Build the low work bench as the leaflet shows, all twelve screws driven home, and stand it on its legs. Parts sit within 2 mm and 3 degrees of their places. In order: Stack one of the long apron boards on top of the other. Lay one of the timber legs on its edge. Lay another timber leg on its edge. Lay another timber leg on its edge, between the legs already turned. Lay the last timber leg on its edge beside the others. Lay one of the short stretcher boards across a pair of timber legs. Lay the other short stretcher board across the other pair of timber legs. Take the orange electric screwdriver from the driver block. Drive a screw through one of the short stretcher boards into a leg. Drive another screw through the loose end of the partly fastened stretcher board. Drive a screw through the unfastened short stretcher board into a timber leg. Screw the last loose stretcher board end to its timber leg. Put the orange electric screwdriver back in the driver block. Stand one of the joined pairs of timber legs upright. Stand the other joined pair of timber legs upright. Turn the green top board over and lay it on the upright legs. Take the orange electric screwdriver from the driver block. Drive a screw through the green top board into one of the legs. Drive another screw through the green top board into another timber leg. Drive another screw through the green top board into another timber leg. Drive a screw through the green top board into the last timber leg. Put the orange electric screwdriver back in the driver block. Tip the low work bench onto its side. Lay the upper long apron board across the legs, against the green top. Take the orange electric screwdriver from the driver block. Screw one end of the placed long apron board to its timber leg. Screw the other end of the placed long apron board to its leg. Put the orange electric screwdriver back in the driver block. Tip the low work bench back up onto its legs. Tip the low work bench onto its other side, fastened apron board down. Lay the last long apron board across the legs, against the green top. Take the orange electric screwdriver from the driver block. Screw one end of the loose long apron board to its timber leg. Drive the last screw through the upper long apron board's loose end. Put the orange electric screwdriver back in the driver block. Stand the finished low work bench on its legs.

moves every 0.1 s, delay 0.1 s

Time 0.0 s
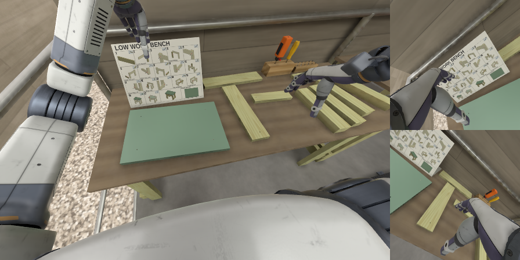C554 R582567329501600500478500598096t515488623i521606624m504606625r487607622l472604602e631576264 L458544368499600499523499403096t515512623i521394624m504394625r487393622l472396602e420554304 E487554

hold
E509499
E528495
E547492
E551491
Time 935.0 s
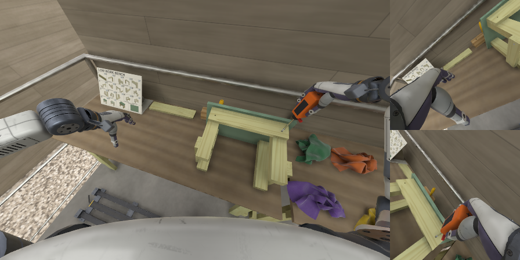C552 R602581342492599515482484597037t514519628i521571628m502570630r490543556l478542551e626592253 L426605330499600500476500403096t515512623i521394624m504393625r487393621l472396602e359552249 E500552

R501507501
R501508501
hold
R501508502
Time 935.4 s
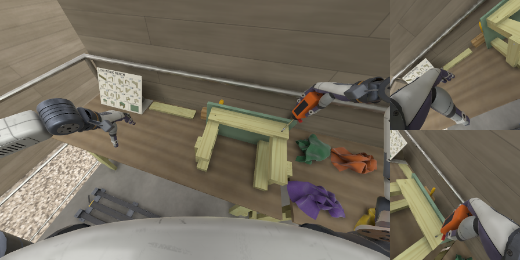C552 R602581342492599515482484597037t514519628i521571628m502570630r490543556l478542551e626593253 L426605330499600500476500403096t515512623i521394624m504393625r487393621l472396602e359552249 E500552

hold
R502508502
hold
hold
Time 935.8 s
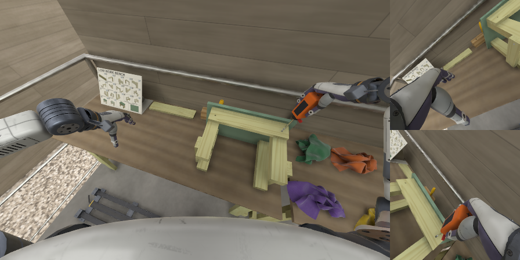C552 R603581342492599515482484597037t514519628i521571628m502570630r490543556l478542551e626593253 L426605330499600500476500403096t515512623i521394624m504393625r487393621l472396602e359552249 E500552

hold
hold
R501508502
hold
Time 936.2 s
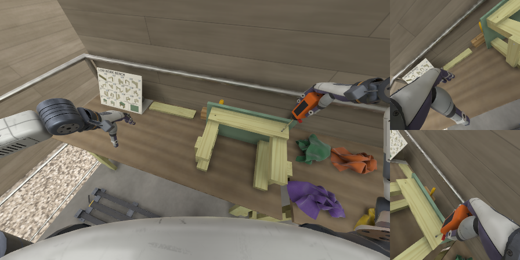C552 R603582342492598515482484597037t514519628i521571628m502570630r490543556l478542551e626593253 L426605330499600500476500403096t515512623i521394624m504393625r487393621l472396602e359552249 E500552

hold
R501508502
hold
R501508502
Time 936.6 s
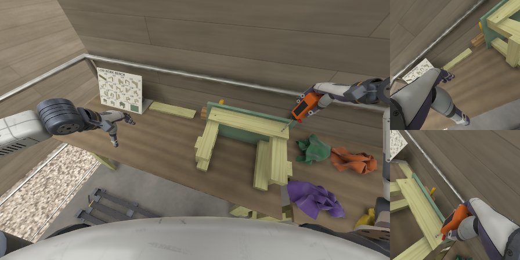C552 R603582342492598515482484597037t514519628i521571628m502570630r490543556l478542551e626593253 L426605330499600500476500403096t515512623i521394624m504393625r487393621l472396602e359552249 E500552

R502509502
hold
R502509502
R502510502
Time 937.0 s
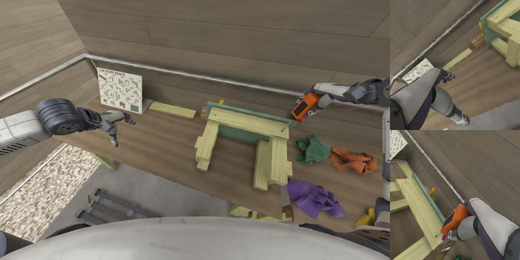C552 R603582342492598515482484597037t513519628i521571628m502570630r490543556l478542551e626593253 L426605330499600500476500403096t515512623i521394624m504393625r487393621l472396602e359552249 E500552

R502510501
R501510501
R501510502
R502510503
